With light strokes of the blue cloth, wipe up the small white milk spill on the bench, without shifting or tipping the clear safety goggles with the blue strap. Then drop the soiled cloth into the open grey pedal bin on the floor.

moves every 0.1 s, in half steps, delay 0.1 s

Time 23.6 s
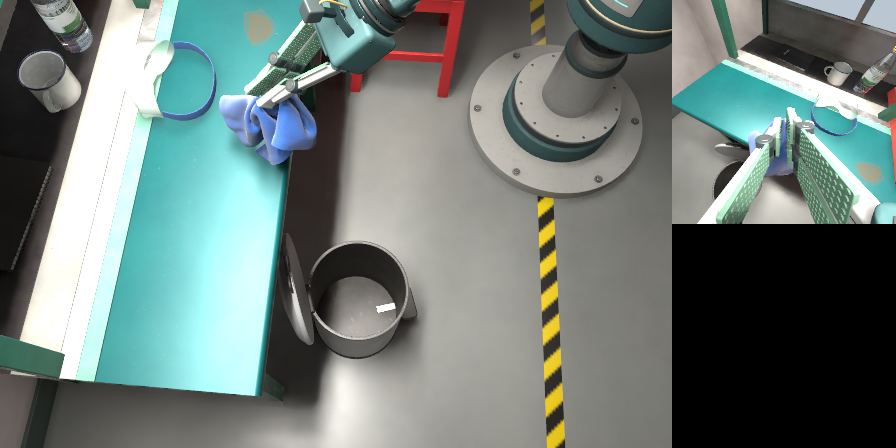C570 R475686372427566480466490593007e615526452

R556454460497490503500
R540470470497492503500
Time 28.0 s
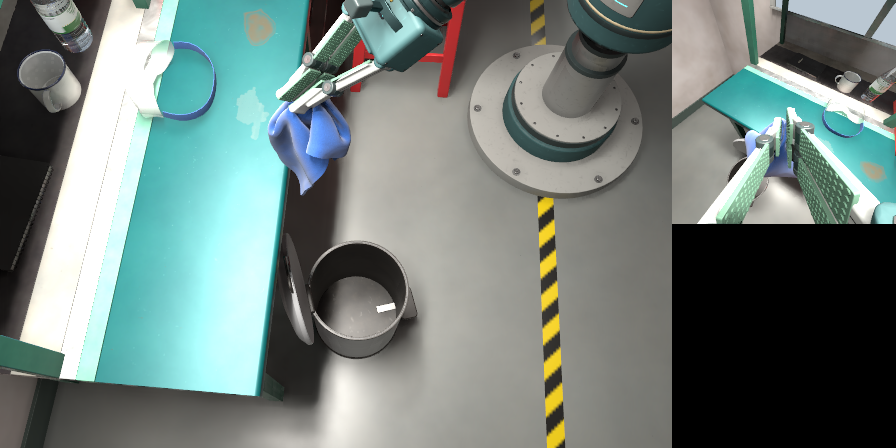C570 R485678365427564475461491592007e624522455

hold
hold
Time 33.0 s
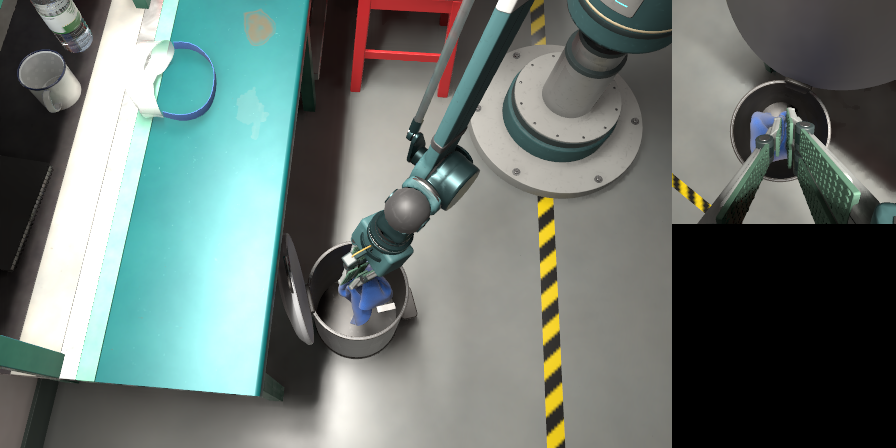C570 R505817334469594483448498585007e570614391

hold
hold
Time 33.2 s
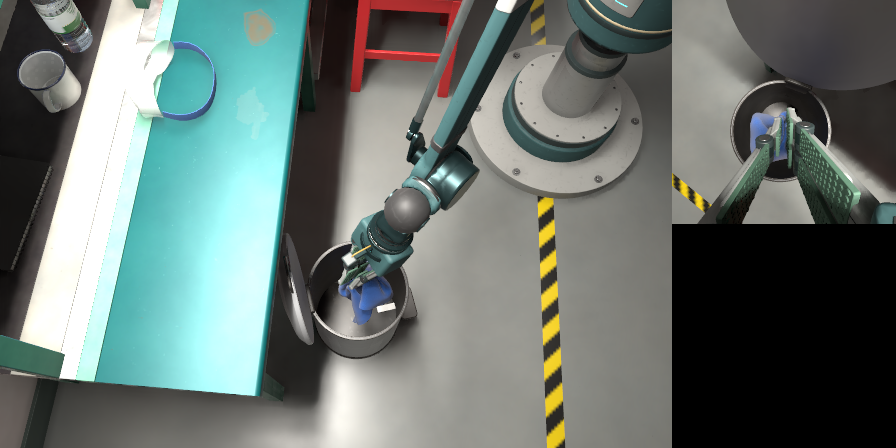C570 R505817334469594483448498585007e570614391

hold
hold
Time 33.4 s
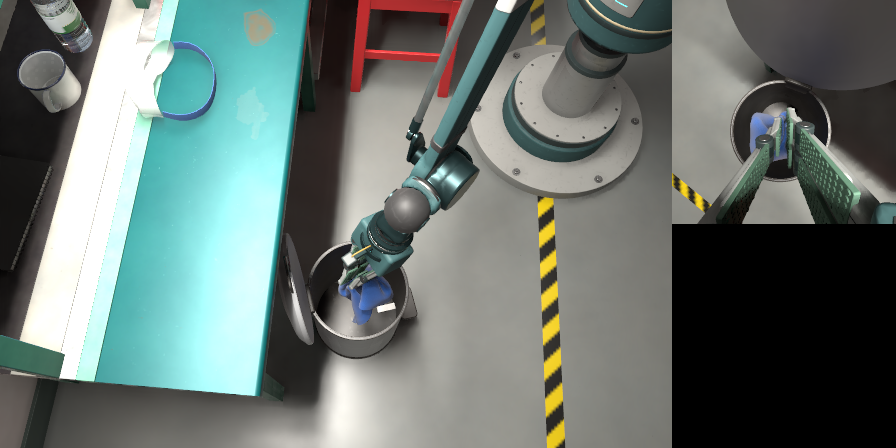C570 R505817334469594483448498585007e570614391

hold
R500500500500500500540
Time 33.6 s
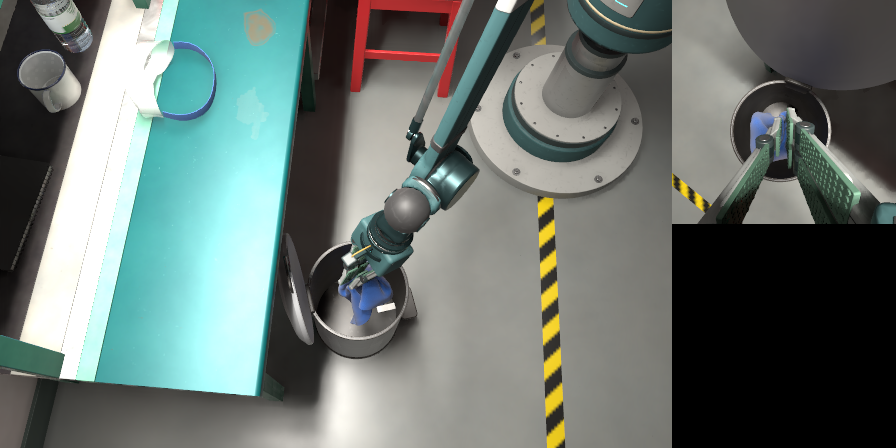C570 R505817334469594483448498585007e570614391

R500500500500500500540
R500498500500500500540
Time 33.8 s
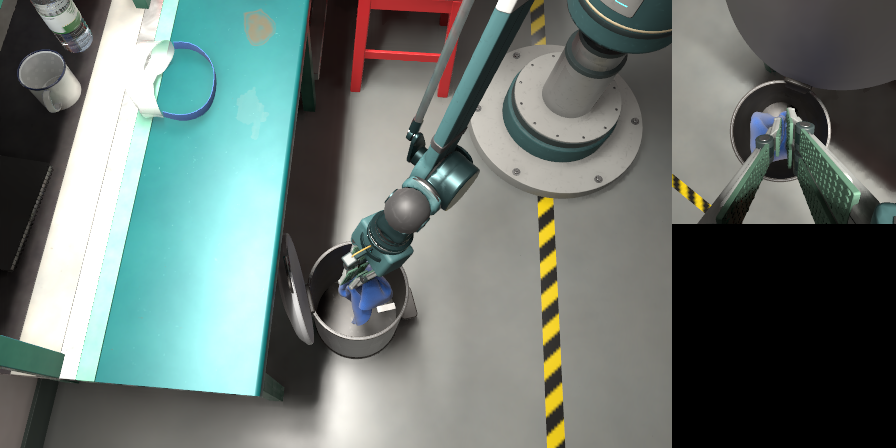C570 R505817334469594483448498585007e570614391

R500498500500500500540
R500500500499500499540
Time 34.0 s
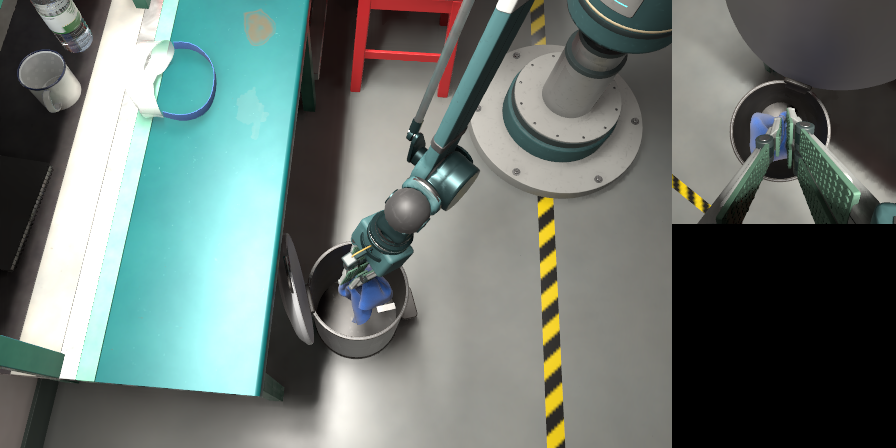C570 R505817334469594483448498585013e570614391

R500500500499500499540
R500500500500500500532
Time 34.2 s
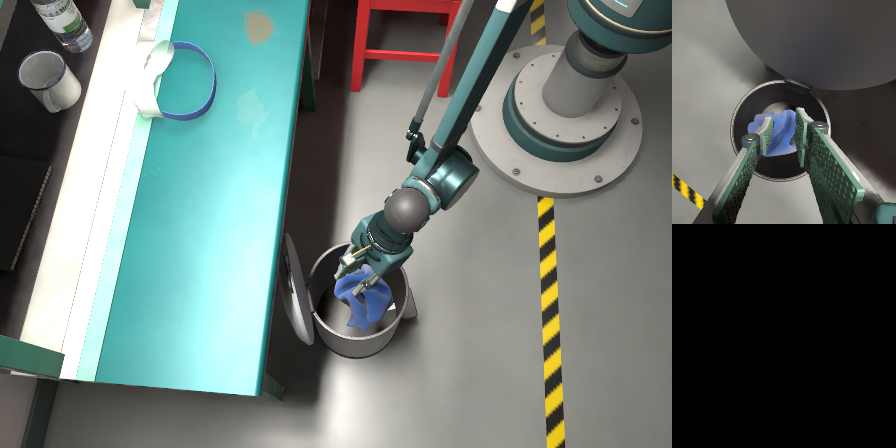C570 R505817334469594483448498585047e570614391

hold
hold
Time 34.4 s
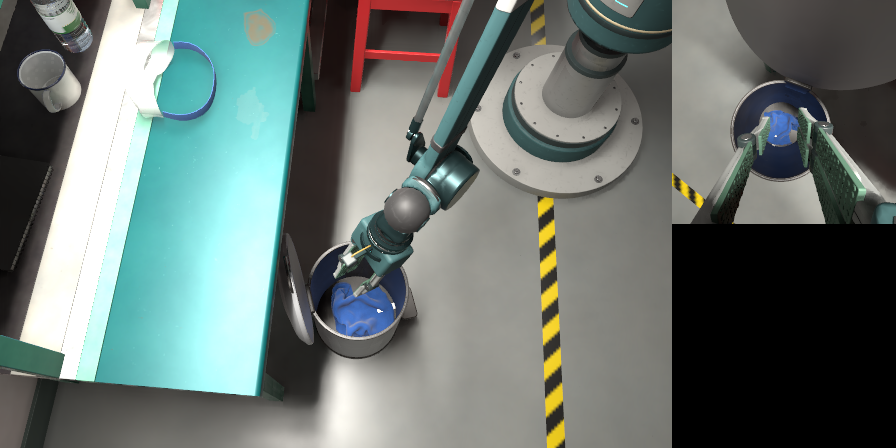C570 R505817334469594483448498585048e570614391

R500500500
hold
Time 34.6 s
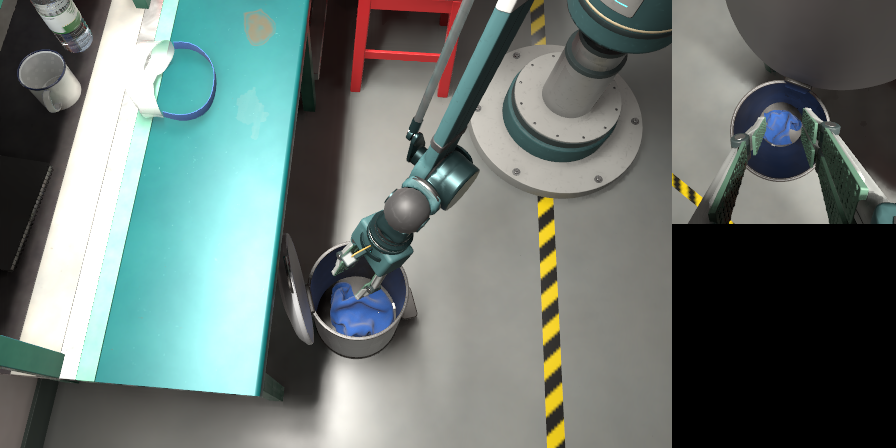C570 R505817334469594483448498585070e570614391

hold
R500496500
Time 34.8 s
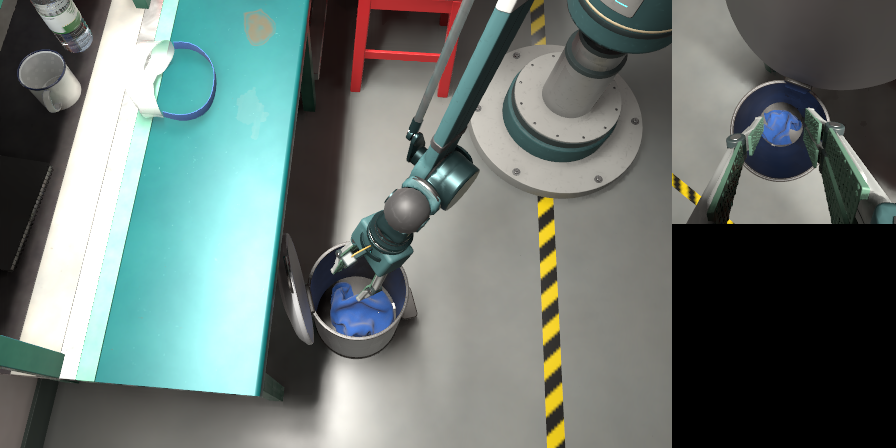C570 R505817334469594483448498585070e570614391

R500486500
R500472500500498503500
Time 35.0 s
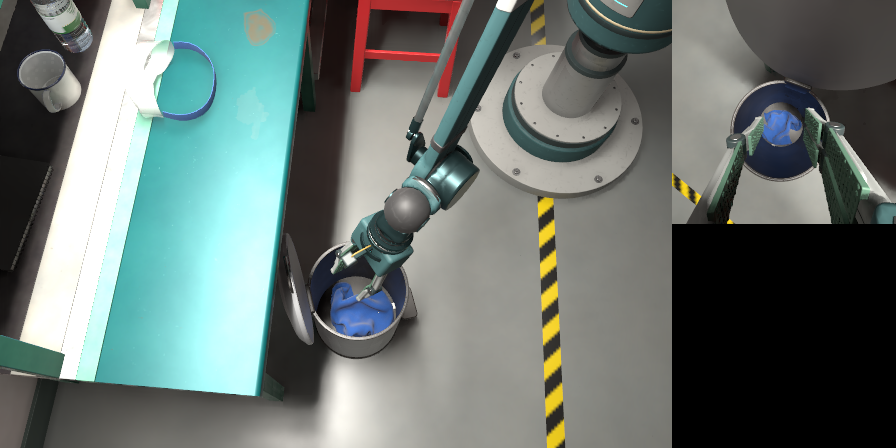C570 R505816334469594483448498585070e570613391

R500450500497498506500
R500432500494500508500
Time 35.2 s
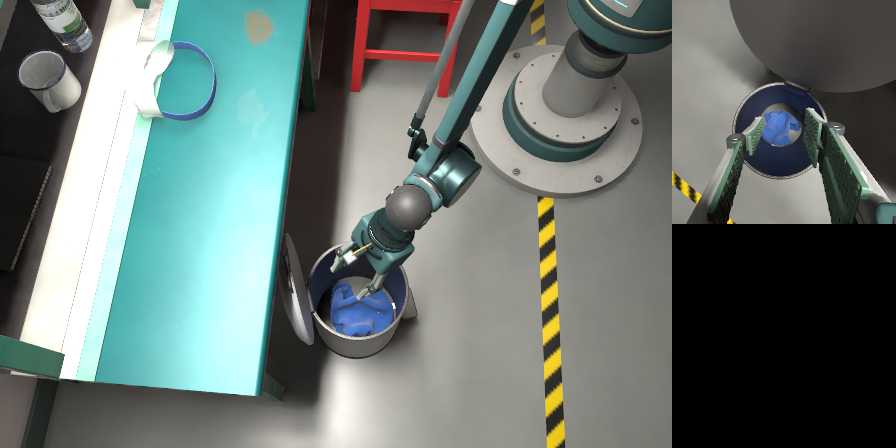C570 R505810334467593482447498585070e572608392

R500418500494500511500
R500410500495498513500
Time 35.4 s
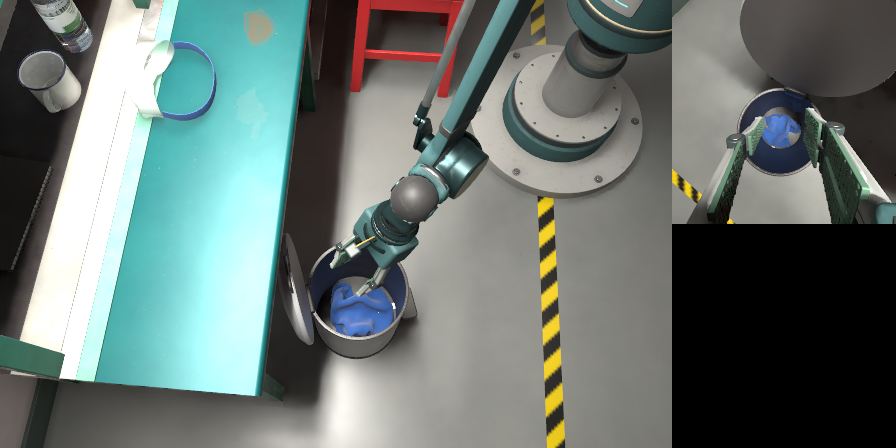C570 R505801334464591480447498585070e574600394

R500406500494498511500
R500408500494498511500
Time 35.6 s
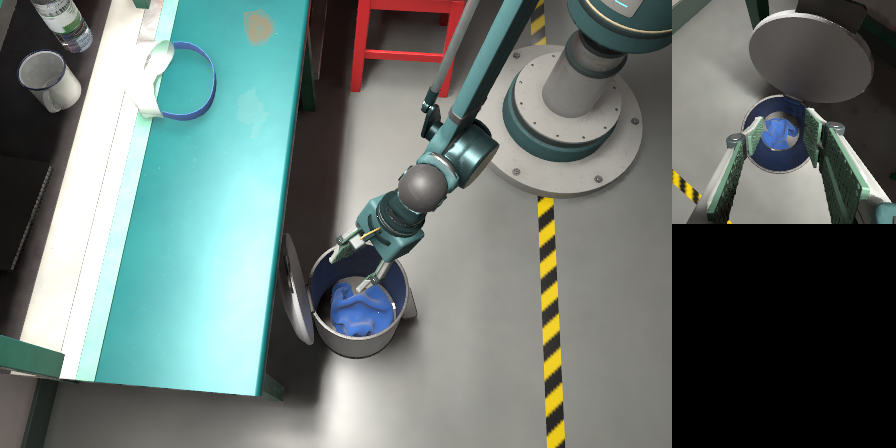C570 R505790334461589478447497585070e577591397

R500408497495498513500
R500408497495500513500
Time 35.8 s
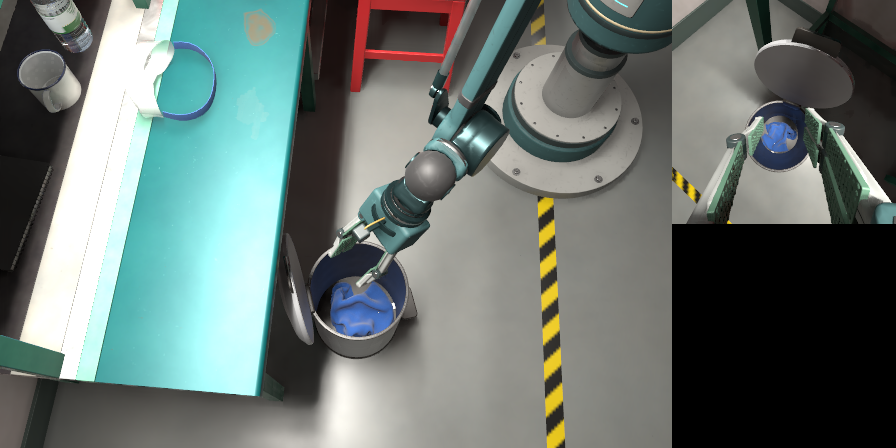C570 R505780334458588477446496584070e581583399

R500410500494500511500
R500416500494498511500
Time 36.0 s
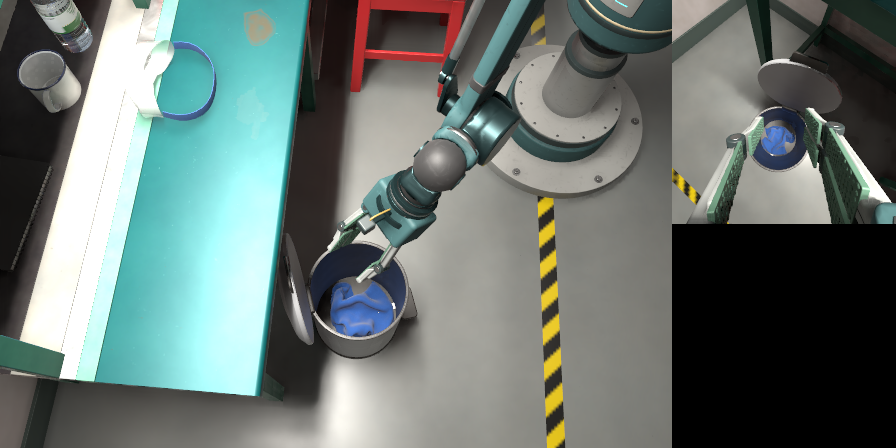C570 R505770334455586476447496584070e585575403

R499430499494498511500
R499446499
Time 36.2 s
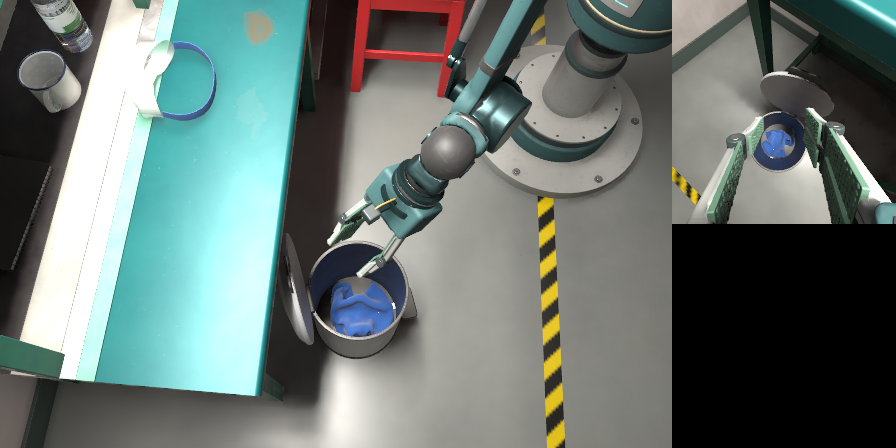C570 R505763334453584474446495584070e587572404

R499466501497500506500
R499482499
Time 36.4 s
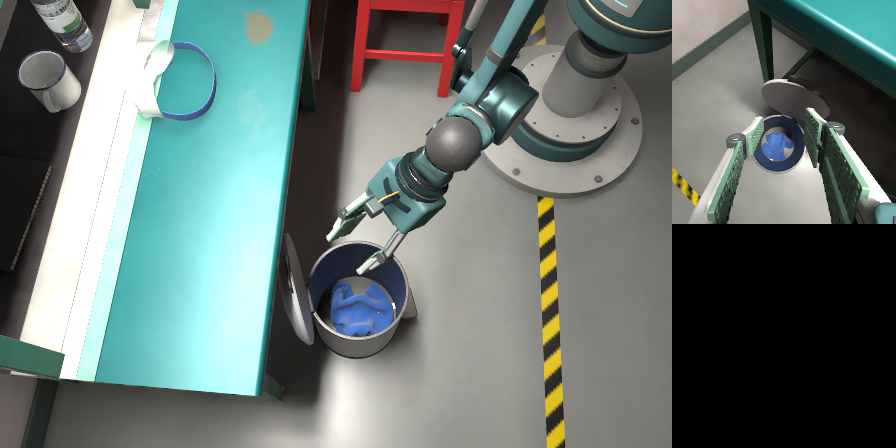C570 R505757334451583473446495584070e590566407

R499494499
hold
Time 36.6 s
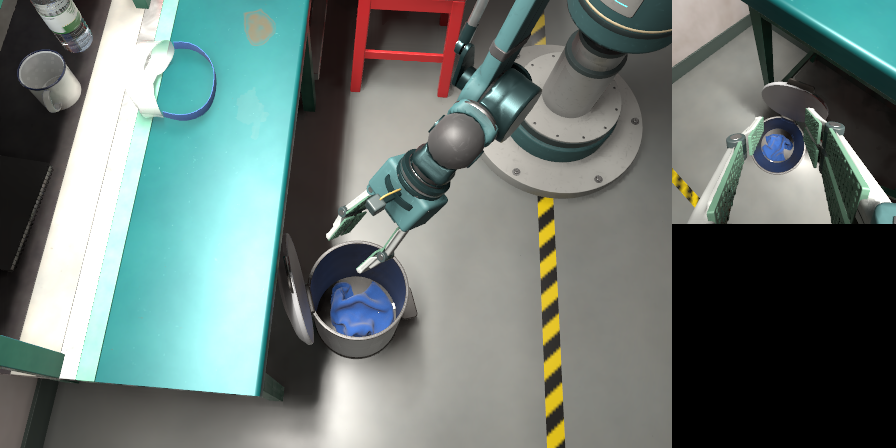C570 R504756334450582473446495584070e590565407

hold
hold
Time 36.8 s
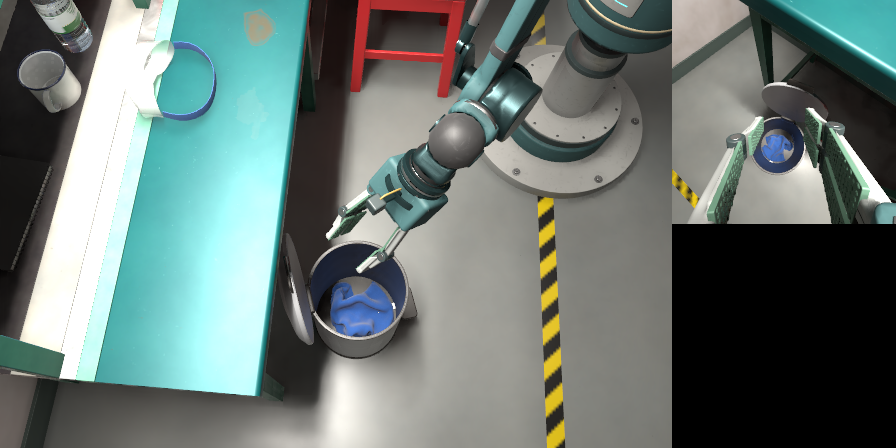C570 R504756334450582473446495584070e590565407

hold
hold
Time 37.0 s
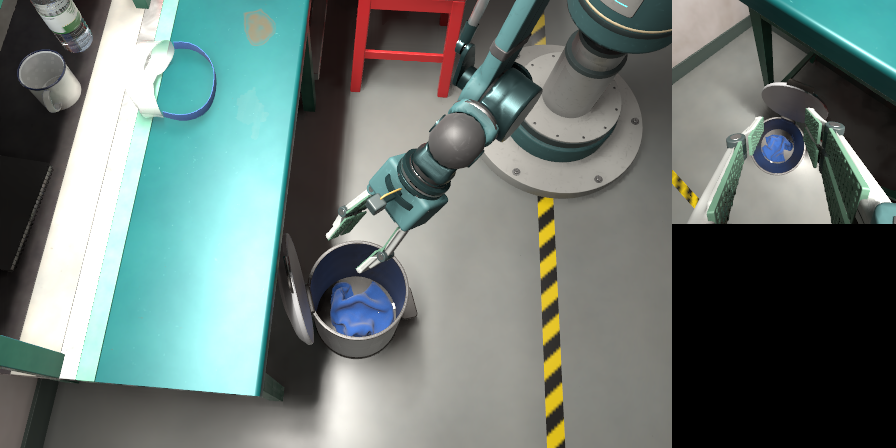C570 R504757334450582473446495584070e590566407

hold
hold
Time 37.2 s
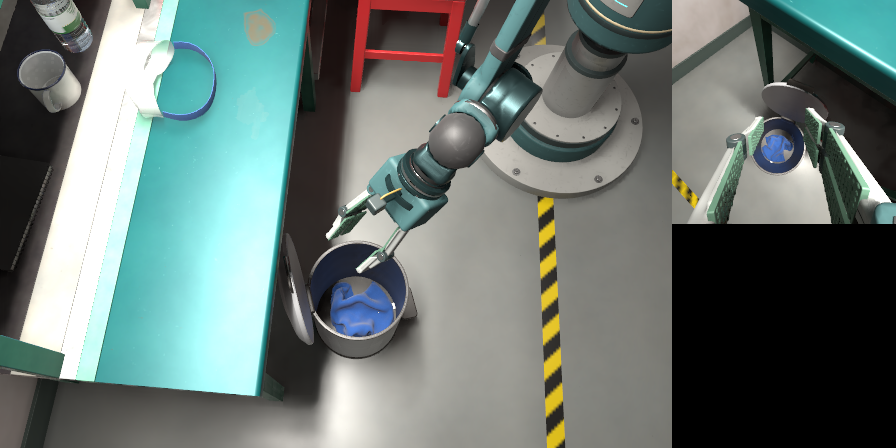C570 R504757334450582473446495584070e590566407

hold
hold
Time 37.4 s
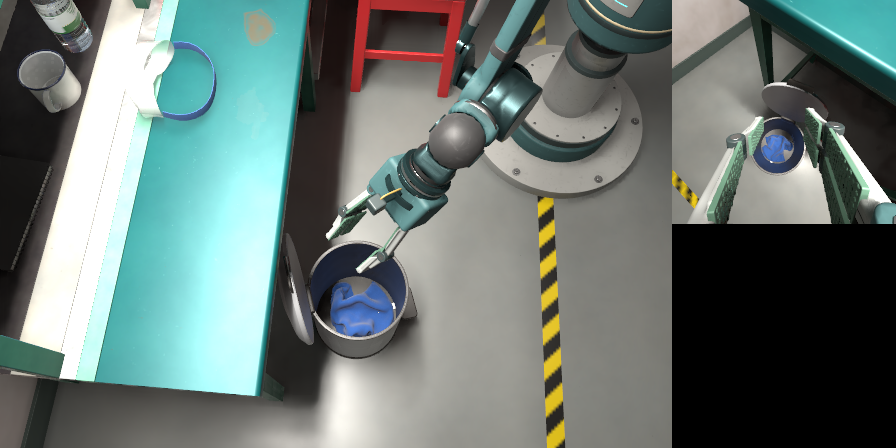C570 R504757334450582473446495584070e590566407

hold
hold
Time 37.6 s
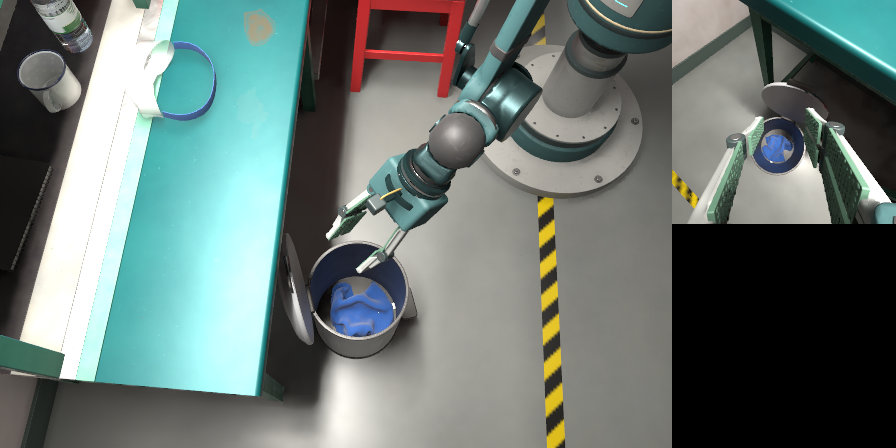C570 R504757334450582473446495584070e590566407

hold
hold
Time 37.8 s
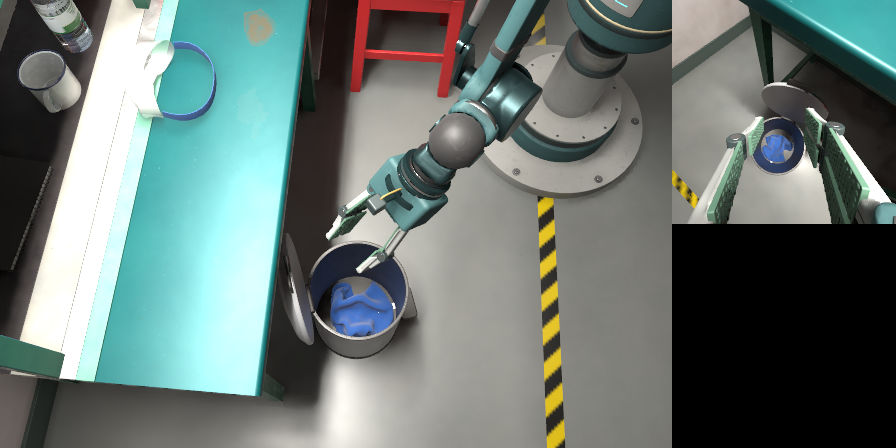C570 R504757334450582473446495584070e590566407

hold
hold
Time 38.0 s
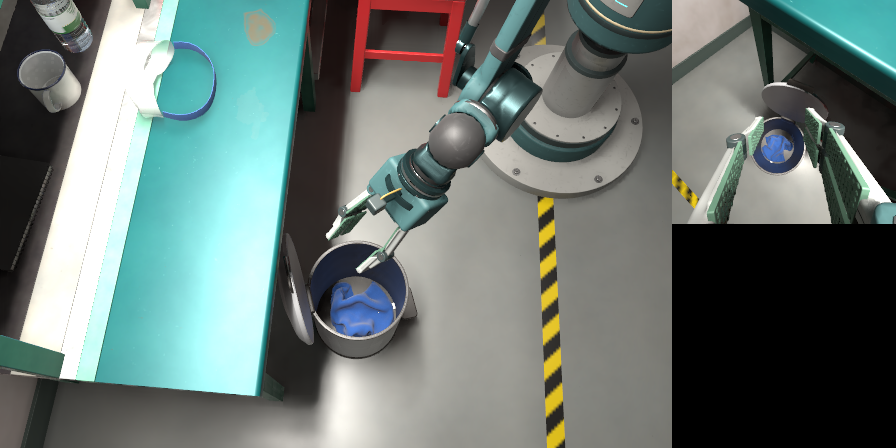C570 R504757334450582473446495584070e590566407

done
